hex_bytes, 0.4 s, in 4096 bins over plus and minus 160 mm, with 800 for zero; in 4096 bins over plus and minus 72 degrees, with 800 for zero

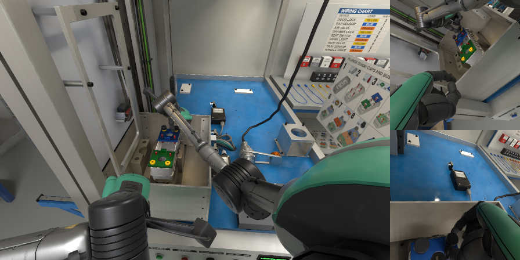R -74 458 631, -18 97 16, 62 -1 78, 10, tips 15 29 124, 15 65 126, 6 43 74, -10 41 66, -21 39 60. L -128 364 198, -35 93 7, 4 9 -100, 0, tips 33 -78 95, 29 -110 121, 5 -40 64, -10 -37 59, -22 -38 54. Base. Head -36 36. Camera 1436, 1 60 80, 100 -2 0

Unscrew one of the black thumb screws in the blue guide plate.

8178048098786EE4BFFFF80E8D17CD8197437C18017FF7D78008007D98057FF7C9800800800800800800FFF800800800800800800800800800800800800800800800800800800800800
